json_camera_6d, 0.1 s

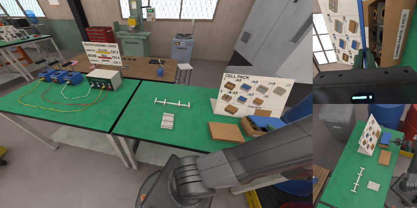R 628 132 578, 19 -48 86, 0 87 49, 7. Base. Camera 602, 0 -73 -68
{"arm": {"position": [0.628, 0.132, 0.578], "rotation": [0.982, 0.089, -0.164, 0.003, 0.873, 0.487], "gripper": 0.007}, "base": [0.000, 0.000, 0.000]}

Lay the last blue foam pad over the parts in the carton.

{"arm": {"position": [0.629, 0.136, 0.583], "rotation": [0.984, 0.084, -0.157, 0.004, 0.873, 0.487], "gripper": 0.000}, "base": [0.000, 0.000, 0.000]}
